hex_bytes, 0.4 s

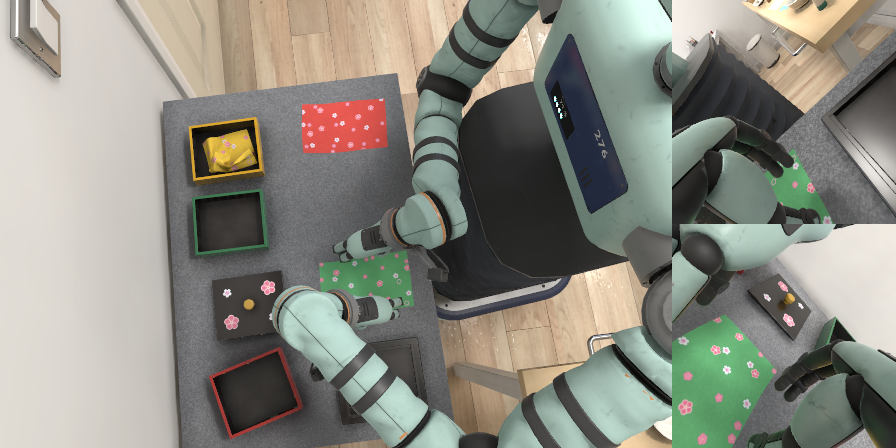R 33 869 135, 1 100 1, -99 1 -13, 41, tips 13 12 105, 18 66 105, 4 66 106. L 45 865 32, 0 100 0, -97 0 -23, 41, tips 13 -13 104, 17 -66 106, 3 -67 105. Base. Camera 918, -2 98 21, 100 2 0

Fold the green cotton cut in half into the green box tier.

8B28209118008008007C38008008008008008008008008007397F093E7F77FB9157CB800800800800800800800800800800800800
